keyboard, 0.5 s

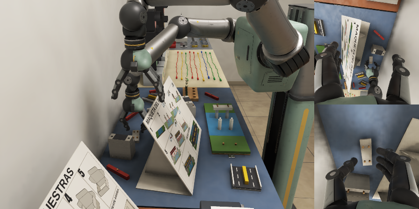R -117 580 1004, 0 100 0, 100 0 4, 46, tips 0 -32 145, 23 31 147, 0 32 146, -23 31 147. L -69 318 751, 0 100 0, -100 0 6, 126, tips 0 76 145, 23 -74 147, 0 -74 147, -23 -74 147. Base. Camera 636, -1 43 90, 100 3 0

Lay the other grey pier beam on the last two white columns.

R> d1 f8 x1
